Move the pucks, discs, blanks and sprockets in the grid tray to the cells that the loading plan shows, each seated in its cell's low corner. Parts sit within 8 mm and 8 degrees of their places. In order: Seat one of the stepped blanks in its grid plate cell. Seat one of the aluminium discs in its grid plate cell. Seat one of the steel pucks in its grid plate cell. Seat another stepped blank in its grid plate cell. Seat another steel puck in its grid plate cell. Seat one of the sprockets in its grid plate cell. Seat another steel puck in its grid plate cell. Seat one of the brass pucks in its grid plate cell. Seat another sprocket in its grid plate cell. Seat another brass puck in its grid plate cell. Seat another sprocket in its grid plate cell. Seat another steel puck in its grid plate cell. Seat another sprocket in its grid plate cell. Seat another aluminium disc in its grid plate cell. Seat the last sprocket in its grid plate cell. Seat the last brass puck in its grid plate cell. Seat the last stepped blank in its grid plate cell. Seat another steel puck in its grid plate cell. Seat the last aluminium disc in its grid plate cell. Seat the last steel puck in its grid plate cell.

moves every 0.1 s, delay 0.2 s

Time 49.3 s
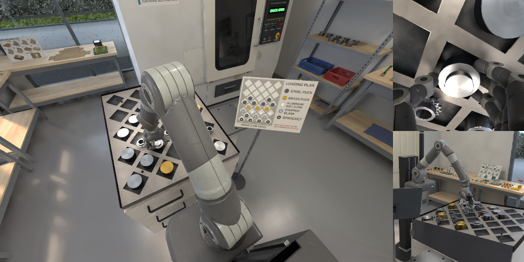C548 R435686390494598519401496488069t500454676i530535677m500546678r470536677e481546324 E473548

R499473501i500489498r500488498
R502463500
R514459494
R527467487
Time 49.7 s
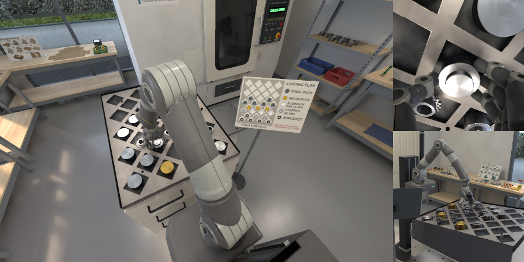C548 R435681390494598519401496488068t500455676i530535677m500546678r470536677e483544321 E473548

R539481483
R546494481
R548499481
R546501482
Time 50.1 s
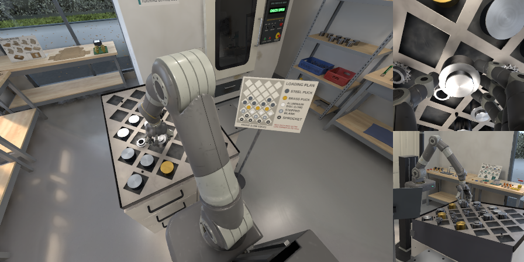C548 R445670386493598520401496488068t500455676i530535677m500546678r470536678e493535313 E473548

R536506485
R524512491
R511518497
R503521501
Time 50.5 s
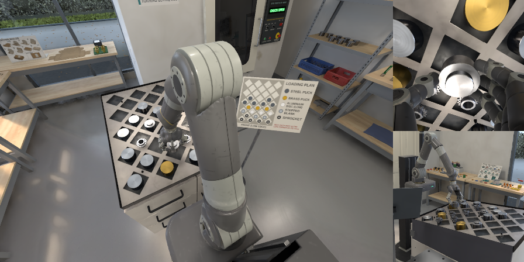C548 R465673378493598520401495488068t500455676i530535677m500546678r470536678e501531308 E473548

R499520501
R499516500
R501511497
R503506495
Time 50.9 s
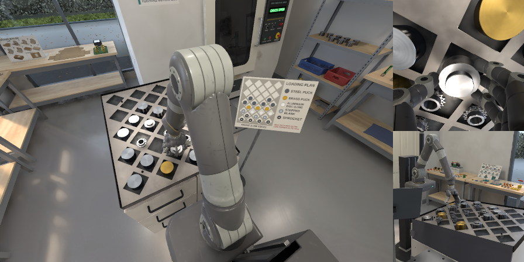C548 R467684378494598519401496488068t500455676i530535677m500546678r470536678e498535316 E473548

R503502495
R502500496
hold
hold
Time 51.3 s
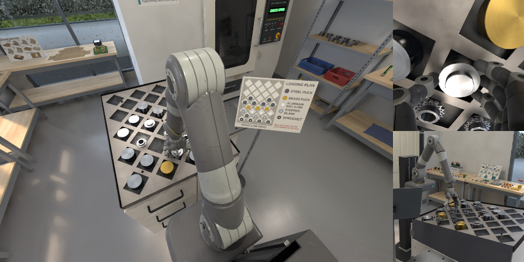C548 R467689377494598519401496488068t500455676i530535677m500547678r470536678e496537317 E473548

R501497498
hold
R501501499t500523495i500492498m500482497r500491498
R501500499t500508499i500497500m500494500r500497500
Rt500499500i500501500m500501500r500501500
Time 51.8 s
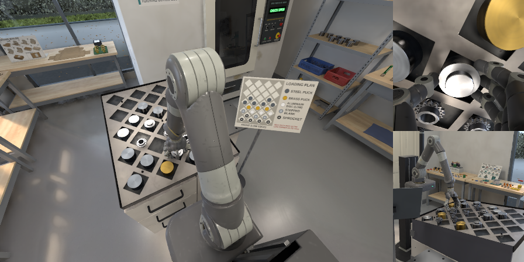C548 R467689377493598520401496488068t500455676i530535677m500547678r470536678e496537318 E473548

R501499498t500498500i500502500m500502500r500502500
R501496498t500497500i500503500m500503500r500503500
R502483497t500496500i500504500m500504500r500504500
R500470497t500488500i500517500m500511500r500518500
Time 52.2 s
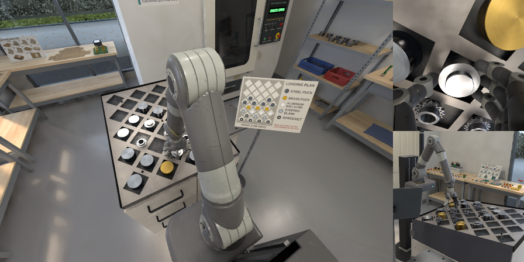C548 R468688377493598520401496488073t500452676i530537678m500549679r470539678e497536317 E473548

R490470501t500486500i500521501m500513500r500521500
R477478507499501500500t500490500i500517500m500508499r500516499
R464486513498502500500m500501500r500506500
R456491516498502500500m500499500
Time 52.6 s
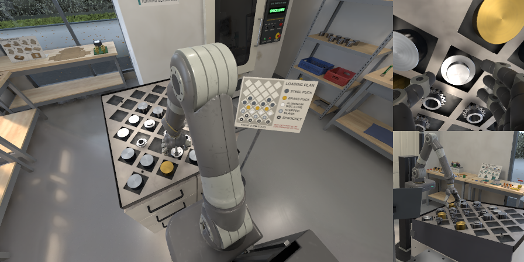C548 R466678377493598520401496488092t500443676i530551678m500558679r470553679e499532311 E473548

R453494517498502500500m500499500
R453495517499503500500
R454495517499503500500
R454495517499502501500e474516511
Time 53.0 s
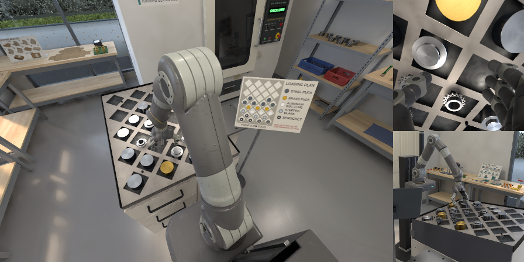C548 R446673384494598517400496492098t500439676i530560678m500560678r470559678e490537315 E473548

R454496517499502501500e474518512
R454496517499502501500
R454496518499502501500
R454495517499502501500
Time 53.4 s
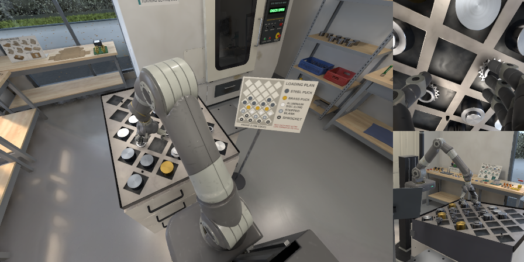C548 R427672390495599515400495496098t500439676i530560678m500560678r470559678e481543319 E473548

R454495517499502501500
R453496517500502501500
R454496518500502501500
R455496517499502501500
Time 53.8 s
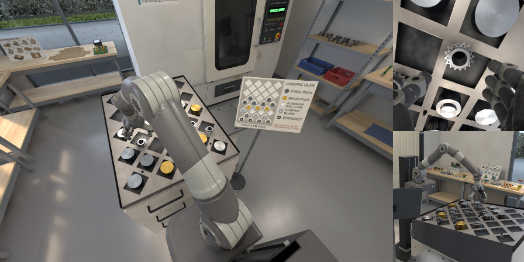C548 R404669399495599513400495500098t500439676i530560678m500560678r470559678e467557327 E473548

R459496516499502501500
R462496514500502501500
R466499513500502501500
R472506511
